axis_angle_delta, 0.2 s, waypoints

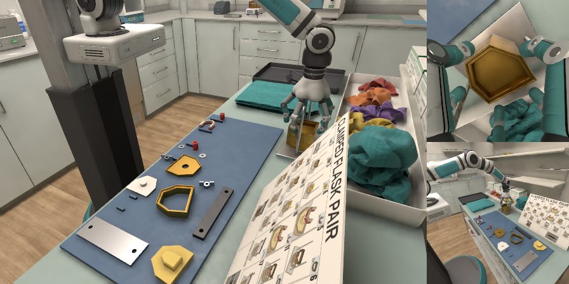R 754 5 99, 1 0 -100, 99 -14 1, 100, tips 0 -59 146, 54 -19 146, 33 48 147, -31 47 146, -55 -19 147. Base. Camera 739 -759 496, -31 78 -54, 94 35 -4

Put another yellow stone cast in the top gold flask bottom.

position: -1.2 0.2 2.3; rotation: -0.02 0.98 -0.19 0.1; gripper: 10.4; thumb: 0.0 -0.1 0.0; index: 0.2 0.0 0.0; middle: 0.3 0.1 0.0; ring: -0.3 0.1 0.0; little: -0.3 0.0 0.0
base: 0.1 0.0 0.0
